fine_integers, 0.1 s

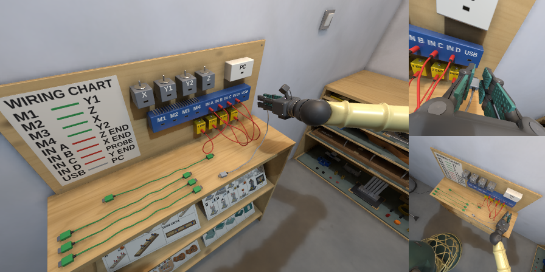R 718 -500 1004, 95 -12 -30, -12 -99 2, 19. Camera 277 96 1387, 64 -42 -64, -55 -84 1
71767,-49951,100381,24608,-1355,18066,1880

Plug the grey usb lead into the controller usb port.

74583,-48866,100415,25103,-137,18433,0
